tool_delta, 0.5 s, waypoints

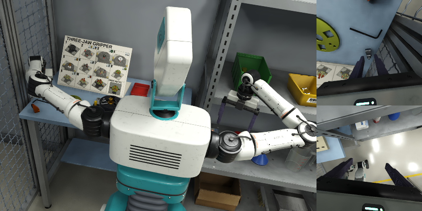R 448 787 997, 0 100 0, 88 0 -47, 128. L -552 924 1355, -12 88 45, -97 0 -26, 38. Base. Camera 969, 7 58 81, 99 -12 0

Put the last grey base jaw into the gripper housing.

R500500500 L505499510500500500462 B500500500
